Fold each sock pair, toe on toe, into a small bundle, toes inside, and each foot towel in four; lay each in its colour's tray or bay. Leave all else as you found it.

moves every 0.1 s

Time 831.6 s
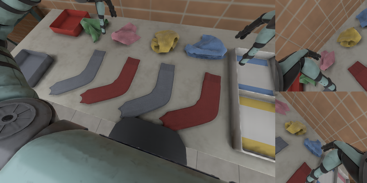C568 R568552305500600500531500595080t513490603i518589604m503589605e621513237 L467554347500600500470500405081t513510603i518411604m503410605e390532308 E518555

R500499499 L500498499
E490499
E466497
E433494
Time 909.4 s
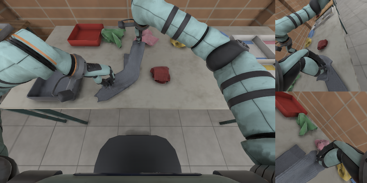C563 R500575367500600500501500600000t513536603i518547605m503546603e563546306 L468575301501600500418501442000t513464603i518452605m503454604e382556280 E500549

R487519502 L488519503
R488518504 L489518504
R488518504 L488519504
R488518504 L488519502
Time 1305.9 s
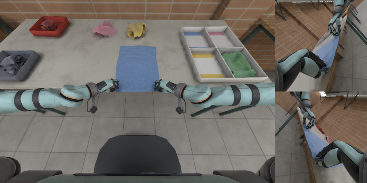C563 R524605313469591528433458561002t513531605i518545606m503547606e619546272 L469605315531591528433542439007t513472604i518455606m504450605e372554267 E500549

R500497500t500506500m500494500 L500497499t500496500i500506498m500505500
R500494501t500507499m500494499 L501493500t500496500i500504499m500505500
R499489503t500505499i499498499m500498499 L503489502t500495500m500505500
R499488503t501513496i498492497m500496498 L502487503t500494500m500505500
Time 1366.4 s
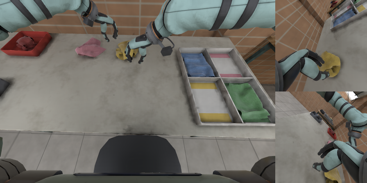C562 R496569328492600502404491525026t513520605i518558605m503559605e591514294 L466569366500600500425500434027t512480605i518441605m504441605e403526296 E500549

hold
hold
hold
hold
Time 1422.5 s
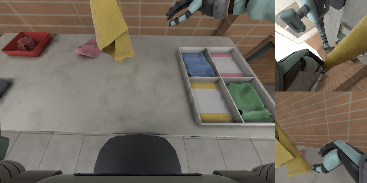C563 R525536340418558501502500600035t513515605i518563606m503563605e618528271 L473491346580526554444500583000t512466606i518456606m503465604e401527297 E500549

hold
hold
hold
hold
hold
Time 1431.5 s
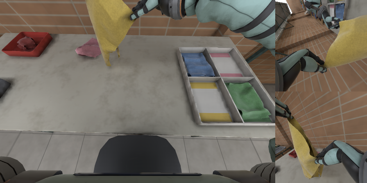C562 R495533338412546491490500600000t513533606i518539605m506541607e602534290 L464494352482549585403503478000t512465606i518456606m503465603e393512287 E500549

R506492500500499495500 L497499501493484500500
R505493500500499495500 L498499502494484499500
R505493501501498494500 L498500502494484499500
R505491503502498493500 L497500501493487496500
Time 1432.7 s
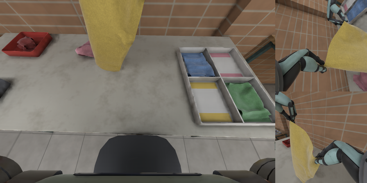C562 R503521344433573489480496598000t513533606i518539605m506541607e597520291 L458497353469586540430507429000t511465606i518456606m503465603e403500287 E500549

R504488504503498491500 L493501501491490490500
R504488504503498492500 L493501500491491490500
R504487504503498492500 L494502500491491490500
R503487504503498492500 L496503499492492489500
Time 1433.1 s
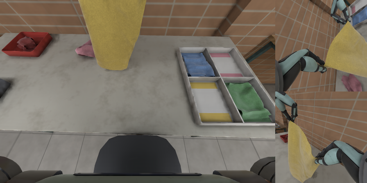C562 R505516347443582490476495597000t513533606i518539605m506541607e593515292 L456499353478595523441506419000t511464605i519456606m503465603e404499287 E500549

R502488504504498491500 L496504498493494488500
R501488504504498491500 L496504499494494487500
R501487504504499491500 L497503500494494487500
R501487503504499491500 L497503499494495487500
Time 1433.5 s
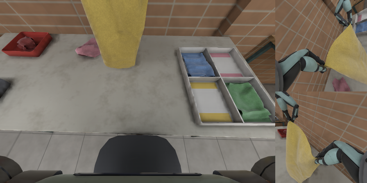C562 R506512349454589493473494596000t513533606i518539605m506541607e587510293 L455501353493599513450508414000t511464605i519456606m503465603e402501286 E500549

R501487503504499492500 L497503499495495486500
R501488503504499492500 L497503499495494487500
R501488504504498491500 L497504499494494487500
R501488504504498491500 L497504499494495487500
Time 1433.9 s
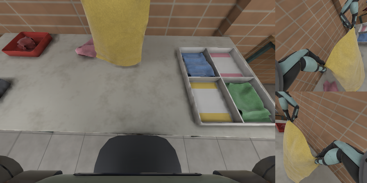C562 R507507351466594497469492595000t513533606i518539605m506541607e582505293 L454504353513599504459509409000t511464605i519456606m503465603e398504286 E500549

R501489504504499491500 L497504500494495487500
R500492502503499494500 L498502499496496491500
hold
R501498498
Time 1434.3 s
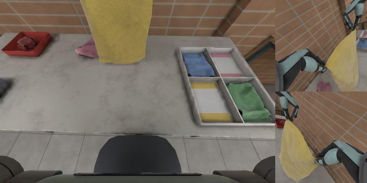C562 R507504353475597500467492594000t513533606i518539605m506541607e578502293 L453505353526597499465509407000t511463605i519456606m503465603e395506285 E500549

hold
hold
hold
hold
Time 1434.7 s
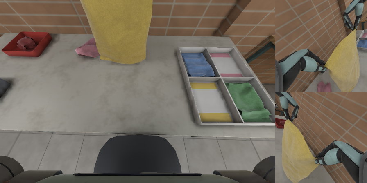C562 R507504353475597500467491594000t513533606i518539605m506541607e578502293 L453505353526597499465509407000t511463605i519456606m503465603e395506285 E500549

hold
L501498499
hold
hold
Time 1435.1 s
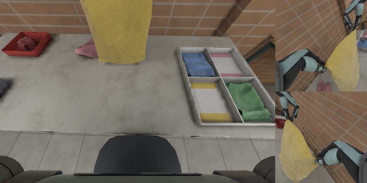C562 R507504353475597500467491594000t513533606i518539605m506541607e578502293 L454505353526597499465509407000t511463605i519456606m503465603e395506285 E500549

hold
hold
hold
hold
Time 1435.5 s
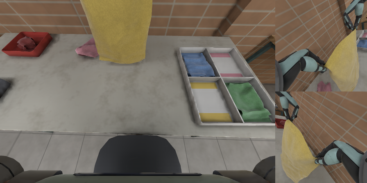C562 R507504353475597500467491594000t513533606i518539605m506541607e578502293 L454505353526597499465509407000t511463605i519456606m503465603e395506285 E500549

hold
hold
hold
hold
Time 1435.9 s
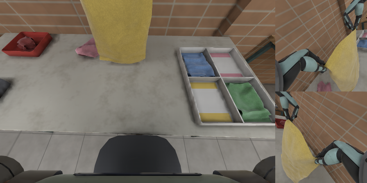C562 R507504353475597500467491594000t513533606i518539605m506541607e578502293 L454505353526597499465509407000t511463605i519456606m503465603e395506285 E500549

hold
hold
hold
hold
hold
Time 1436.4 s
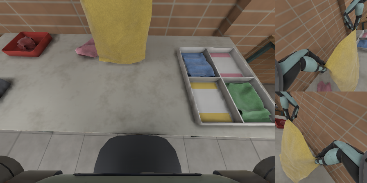C562 R507504353475597500467491594000t513533606i518539605m506541607e578502293 L454505353526597499465509407000t511463605i519456606m503465603e395506285 E500549

R502500504 L500500504
R502501510 L499502510
R502502513 L499502513
R502501513 L499501513
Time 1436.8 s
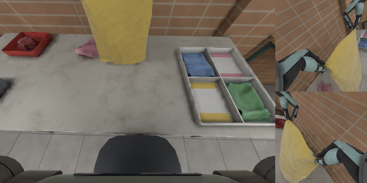C562 R507505356475597500467492594000t513533606i518539605m506541607e576503295 L453506357526597499465508407000t511463605i519456606m503465603e397507287 E500549

R502501511 L500501511
R502502510 L500501510
R502504508 L501503509
R502504507 L501504508
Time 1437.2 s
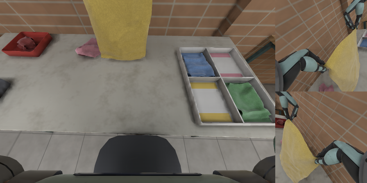C562 R508507362475597500467492594000t513533606i518539605m506541607e573505296 L453508363526597499465508407000t511463605i519456606m503465603e401508290 E500549

R501504508 L500505508
R500505508 L500505508
R500505508 L500505508
R500505506 L500505506
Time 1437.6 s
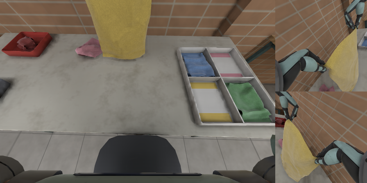C563 R508510367475597500467492594000t513533606i518539605m506541607e571506297 L453511367526597499465508407000t511463605i519456606m503465603e403509291 E500549

R501506503 L500506502
R501507499 L501507498
R501508497 L501507497
R501508497 L501507497
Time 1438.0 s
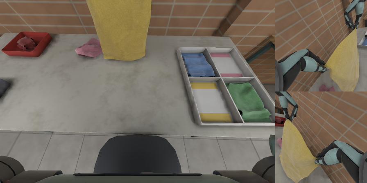C563 R508514367475597500467491594000t513533606i518539605m506541607e572509298 L453514368526597499465509407000t511463605i519456606m503465603e401511292 E500549

R501508497 L501507498
R501508496 L501508497
R501509491 L501509491
R501511483e515503497 L501510484
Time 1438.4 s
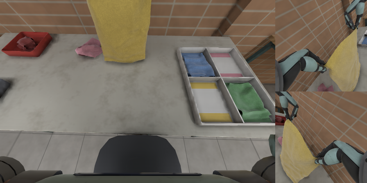C563 R508518366475597500467491594000t513533606i518539605m506541607e576511298 L453519366526597500465509407000t511463605i519456606m503465603e398514290 E500549

R501512480 L500509480
R501511480 L499509480
R501512481 L499512482
R502513482 L499514483
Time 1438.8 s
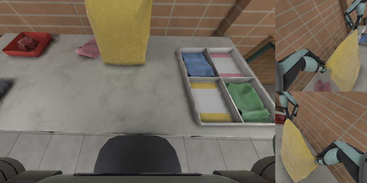C562 R508524358474597501467491594000t513533606i518539605m506541607e584513296 L453525359526597500465509407000t511463605i519455606m503465603e390516286 E500549

R501514481 L499515481
R500515478 L500517478
R501515477 L501516477
R501515479 L501515478
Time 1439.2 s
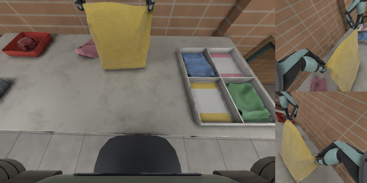C562 R508532349474597501467491594000t513533606i518539605m506541607e590515293 L453532350526597500465509407000t511463605i519455606m503465603e384519280 E500549

R501515480 L502516479
R501515480 L503517479
R501515479 L502516479
R501515479 L500515480
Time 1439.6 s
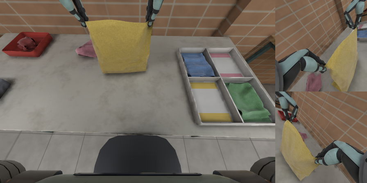C562 R508539340474597500467491594000t513533606i518539605m506541607e595517291 L453541341526597500465509407000t511463605i519455606m503465603e378521274 E500549

R500515478 L500514479
R499515478 L499514478
R500514480 L499514479
R501514482 L500513482
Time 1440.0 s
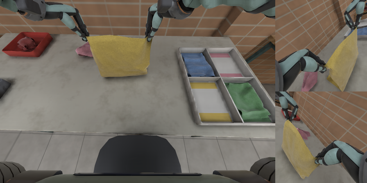C562 R508546332474597500467491594000t513533606i518539605m506541607e598518290 L453547333526597500465509407000t511463605i519455606m503465603e374521267 E500549

R501513483 L500512483
R501512484 L499511483
R501513483 L499512482
R501514482 L500513481
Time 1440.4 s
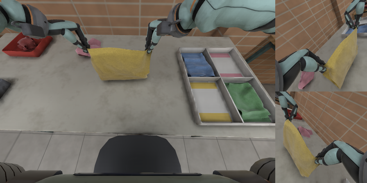C562 R508553324474597500467491594000t513533606i518539605m506541607e600520289 L452554324526597500465509407000t511463605i519455606m503465603e371521261 E500549

R501514482 L501513481
R501514482 L502513482
R501515483 L502513482
R500515484 L500514482
